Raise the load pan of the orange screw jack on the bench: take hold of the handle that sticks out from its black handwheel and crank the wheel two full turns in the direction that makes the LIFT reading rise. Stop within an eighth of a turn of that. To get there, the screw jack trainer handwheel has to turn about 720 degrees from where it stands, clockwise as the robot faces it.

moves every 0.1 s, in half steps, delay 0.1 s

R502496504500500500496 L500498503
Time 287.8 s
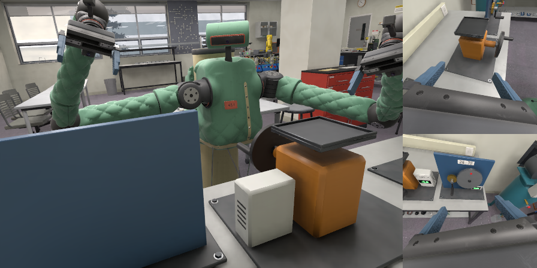C518 R435509404516560421416467458110e360568502 L605533401440559445451527583110e692582510

R516500505501500498500
R538508510504502498488 L502496504
R566516517507504498500
R591524521511504496493
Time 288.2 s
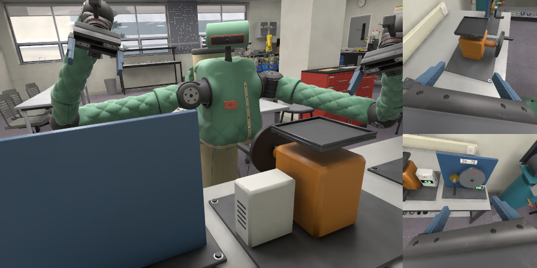C518 R440511405516561423415469458098e360565502 L605533401440559445451527583110e692582510

R601528521512504494500
R603532521511504493492
R603534521511502493500
R605536520513502493492
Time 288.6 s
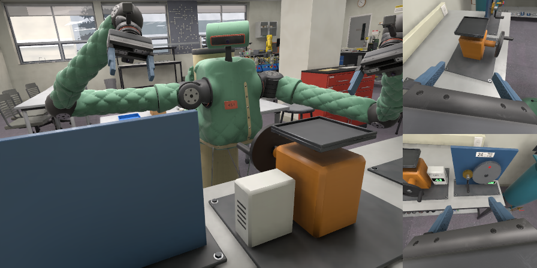C518 R461518409515567427412475459083e359548504 L605533401440559445451527583110e692582510

R603534518513504493500e526374493
R603536518513504493493
R603540516512502494500
R602542513512504494492
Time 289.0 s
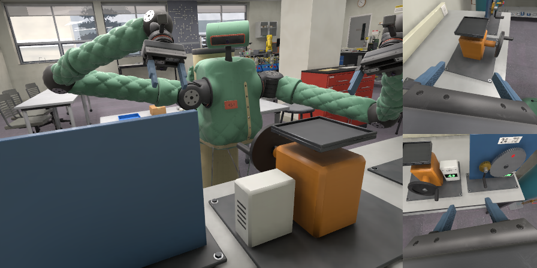C518 R483527412516573434410483460068e364522503 L605533401440559445451527583110e692582510

R599544510512504492500 L500496503
R601548509512502492495e572406455
R597554503513502493500e578418444
R592558497512504494500e583428438
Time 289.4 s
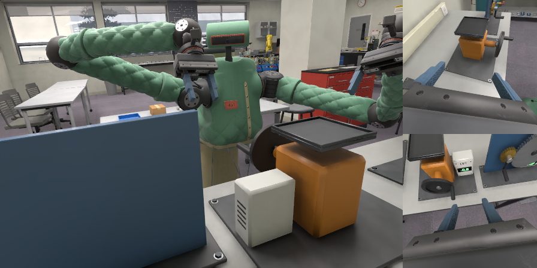C518 R504537414518578440408491461055e376499498 L605533401440559445451527583110e692582510

R583560489511504493500
R568558485511502493500
R547550483509502495500
R527538483505502497500
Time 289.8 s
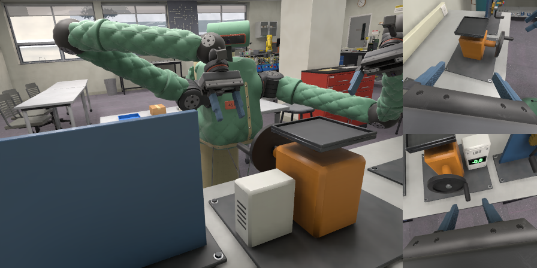C518 R520551411519582446407498463055e391486487 L605533401440559445451527583110e692582509

R513524490502500497500
R505508497
R502498501
hold
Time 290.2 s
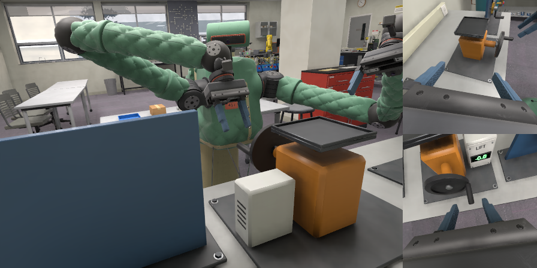C518 R522556408520583448407500464055e395486483 L604533401440559445451527583110e692582509

R502496504
hold
hold
R501494506
hold
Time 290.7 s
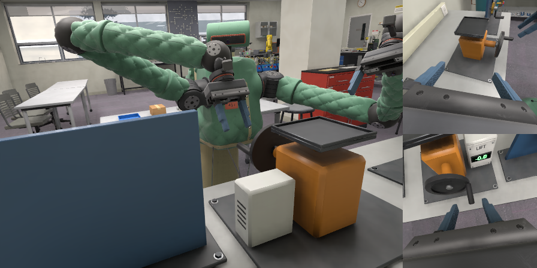C518 R522555408520583448407500464055e395486483 L605533401440559445451527583110e692582510

R502494504
hold
hold
R503512493
R507528482
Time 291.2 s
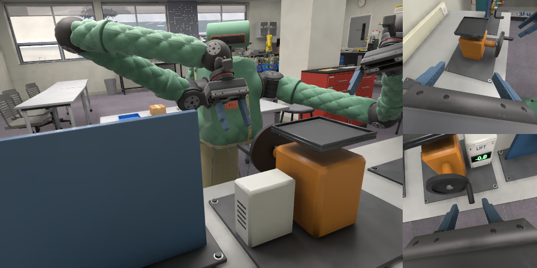C518 R522555409520583448407500464055e395485483 L605533401440559445451527583110e692582509

R510540475
R512546472500500500491e531510458
R511546470e531512458
R509540476500500500480e529510464
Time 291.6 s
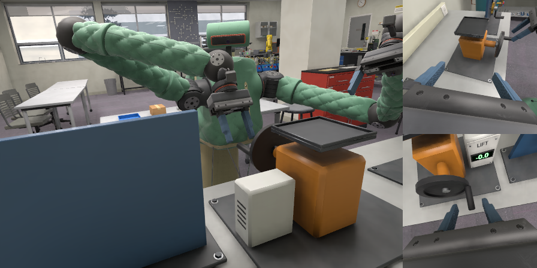C518 R524563403520583448407500464055e399487478 L605533401440559445451527583110e692582509

R507528482
R504518488
R504508495
hold
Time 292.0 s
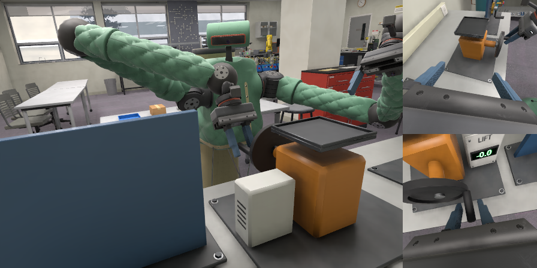C518 R526571398520583448407500464035e402488473 L605533401440559445451527583110e692582509

hold
R500496503500502500480
hold
hold
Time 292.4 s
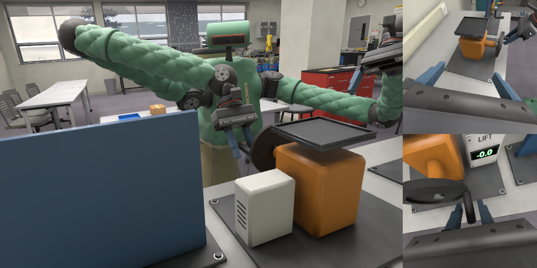C518 R526571398520583448407500464029e403488473 L605533401440559445451527583110e692582509

hold
hold
R500496503499500502497
hold
hold
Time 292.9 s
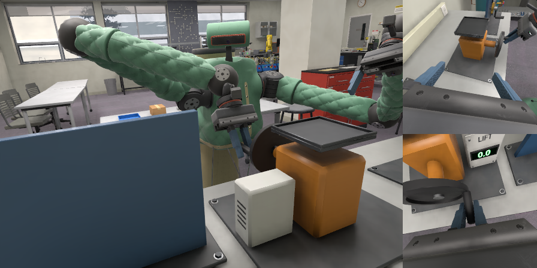C518 R526571398520583448407500464018e403488473 L605533401440559445451527583110e692582509

R502508504500500500500
R505524504
R511542506
R520550511
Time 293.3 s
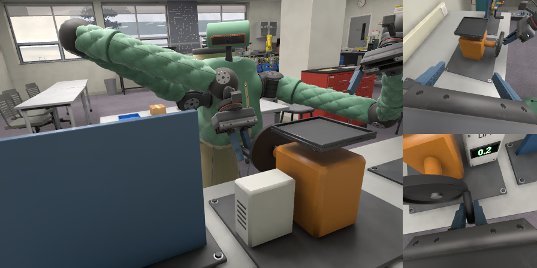C518 R526575398520583447407500464018e403488472 L604533401440559445451527583110e692581509

R532552515
R543548519500500500500
R555536524
R563522527
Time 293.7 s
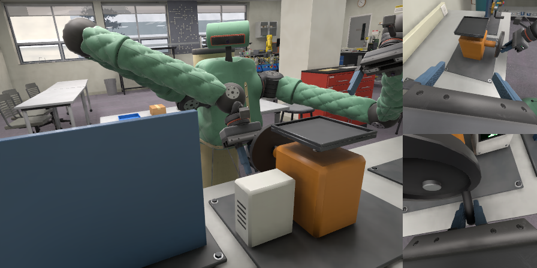C518 R533585401520583448407500464018e410489466 L604533401440559445451527583110e692582509

R564504528
R563486527
R558468526500500500507e551492474
R552452524e531512474
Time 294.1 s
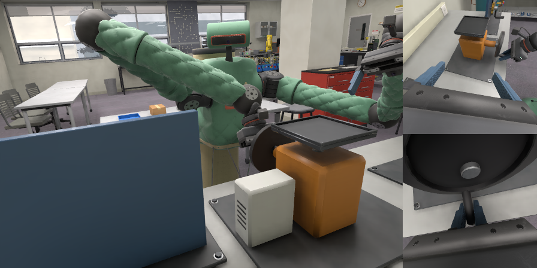C518 R545586405520583448407500464018e423484460 L605533401440559445451527583110e692582510

R539438518e518504487
R530428514e518486499
R517420508e511476512
R500416503e499478517
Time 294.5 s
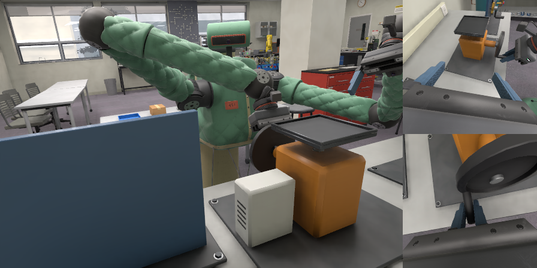C518 R553575409520583448407500464018e426483459 L605533401440559445451527583110e692581509

R483422496e484486520 L500498503
R468428489e474496520
R456440485e464508520
R447454480e458516518
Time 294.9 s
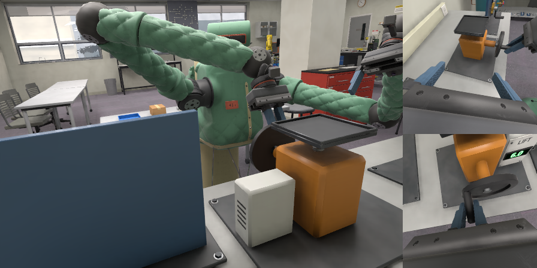C518 R550560407520583448407500464018e421480465 L605533401440559445451527583110e692581510

R441472478e456522513
R435486476e456528511
R436506477e459534506
R438524479e463538501
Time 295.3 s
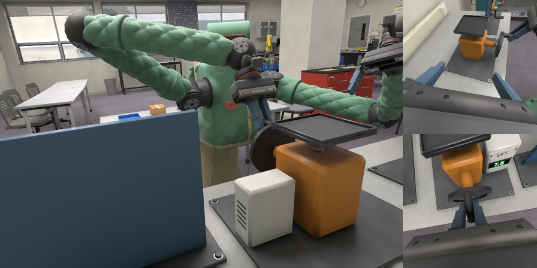C518 R538555403521583448407501464018e410484470 L605533401440559445451527583110e692582509

R448540482e471538495
R458554485e480538489
R470566489e494534482
R484572495e500532477
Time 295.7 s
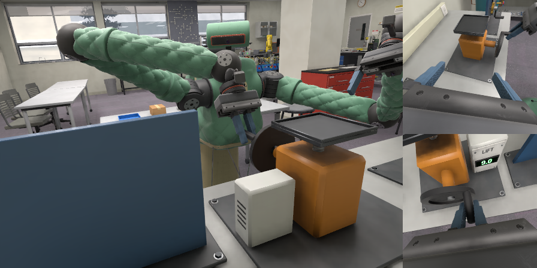C518 R528564399520583448407500464018e401492472 L604533401440559445451527583110e692582509

R499574502e517522470
R514572508e529516464
R532564515e541506458
R543556519e555500454
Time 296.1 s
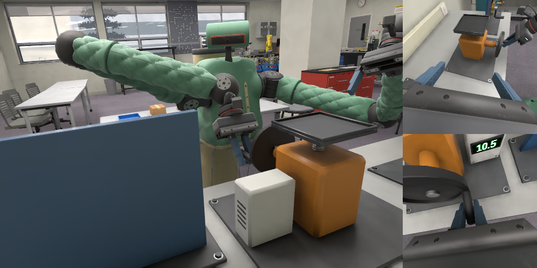C518 R527579399520583447407500464018e401497468 L604533401440559445451527583110e692582510

R552540524e562492455 L502496504
R560526527e569486455
R564508528e574480459
R566490530e572476468
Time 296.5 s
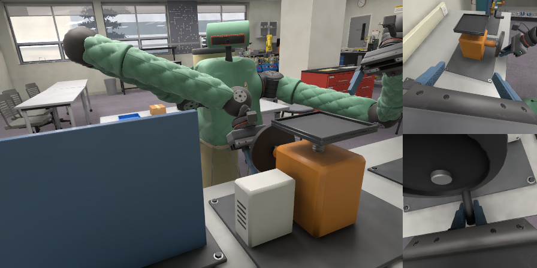C518 R538588403520583448407500464018e411495461 L605533401440559445451527583110e692582510

R561472526e564472477
R555458524e557470484
R545440521e543468494 L500496503
R533428516e532468505
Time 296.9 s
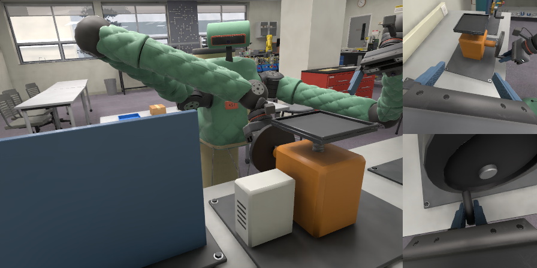C518 R550583407520583448407500464018e423489457 L605533401440559445451527583110e692581510

R518422509e516472512
R505418504e503476515
R487418497e488484518
R473424492e477492520
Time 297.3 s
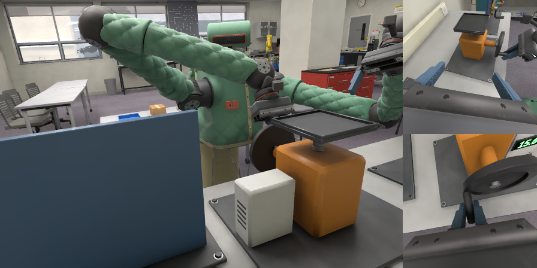C518 R554568409520583448407500464018e425483461 L605533401440559445451527583110e692581509

R460440486e468504518 L499498502
R448448482e459512519
R439468480
R435486476
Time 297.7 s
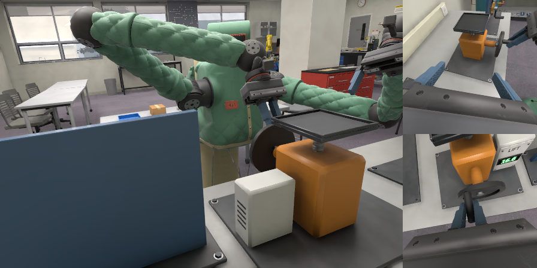C518 R546556406521583448407501464018e416482467 L605533401440559445451527583110e692581509

R433504475
R436518477e467522512
R445536479
R454548484
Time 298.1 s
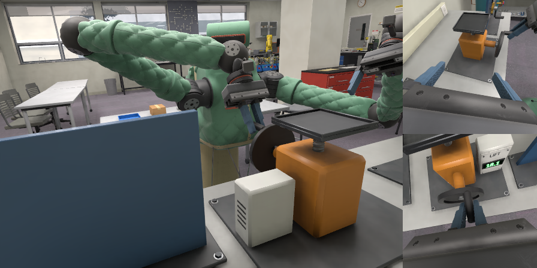C518 R533557401521583448407501464018e405487472 L604533401440559445451527583110e692582509

R466556488
R478556493 L500498503
R490542497
R496530502
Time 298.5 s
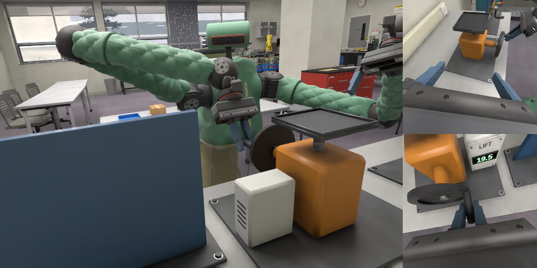C518 R526568398520583448407500464018e400493472 L604533401440559445451527583110e692582509

R499518502
hold
hold
hold
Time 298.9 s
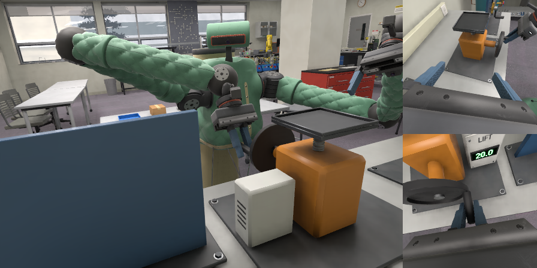C518 R526571398520583448407500464018e400494471 L604533401440559445451527583110e692582509

R500498503499500502537
hold
hold
R500498503500500500500
hold
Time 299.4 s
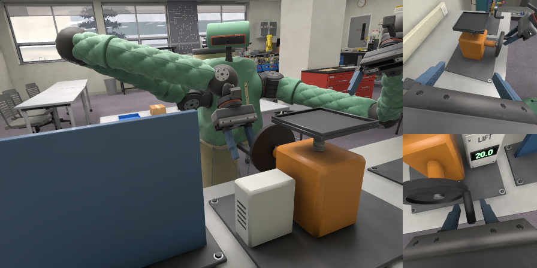C518 R526571398520583447407500464055e400494471 L604533401440559445451527583110e692582509

hold
R500494503500500500511
R499492504
R497482513500500500505
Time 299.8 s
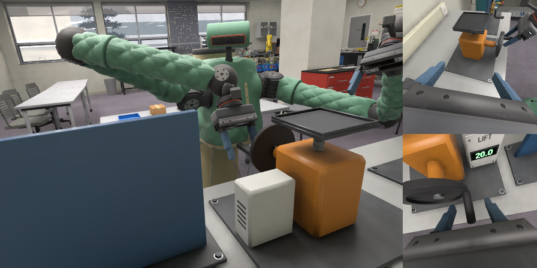C518 R526571398520583448407500464066e400494471 L604533401440559445451527583110e692582509

R493464525e493500505
R487440538500500500508e483496518
R483420550e479492529
R481408559500500500509e476490537
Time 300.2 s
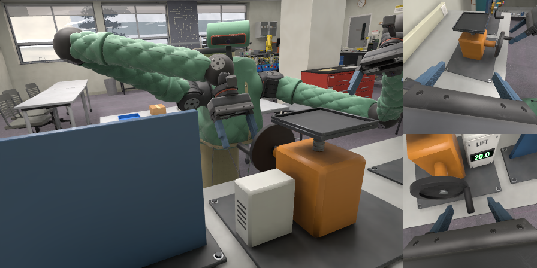C518 R523562404520583448407500464079e396494475 L604533401440559445451527583110e692581510

R480404561e476490537
R482414555e482488532
R485432544e488490524 L502498501
R492454529e497494510
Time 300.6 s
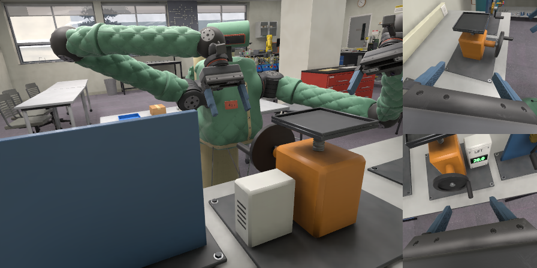C518 R519544415521583447407500464088e389492484 L605533401440559445451527583110e692582510

R499478514
hold
R500498503
L502496504
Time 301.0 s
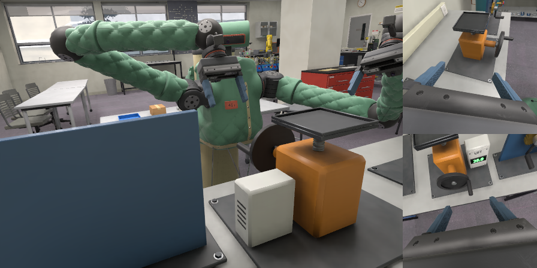C518 R518540418520583448407500464088e387492487 L604533401440559445451527583110e692582509

hold
hold
hold
hold
hold
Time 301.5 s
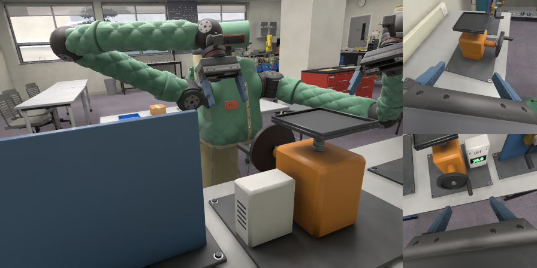C518 R518540418520583448407500464088e387492487 L605533401440559445451527583110e692582509

hold
hold
hold
hold
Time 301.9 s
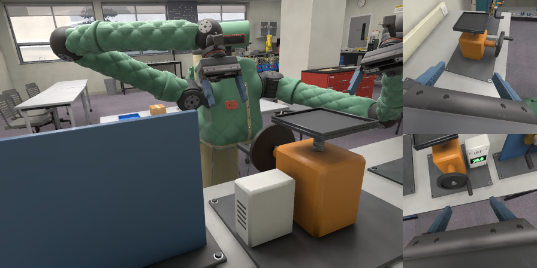C518 R518540418520583448407500464088e387492487 L605533401440559445451527583110e692582510

done
